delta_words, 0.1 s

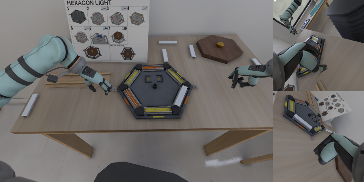R 364 394 303, 1 100 0, -72 1 70, 0, tips 18 37 67, 15 38 104, 5 37 62. L -157 407 298, 1 100 1, -97 1 23, 39, tips 13 -14 104, 18 -65 105, 3 -66 105. Base. Head 12 46. Camera 494, -2 81 59, 100 3 0

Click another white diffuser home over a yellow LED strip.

R right 0 tipaway 0t501501500i500501501m500499500 L left 44 down 2 near 1 ccw 2 open 1t500500500i500501500m500500500 B500500500
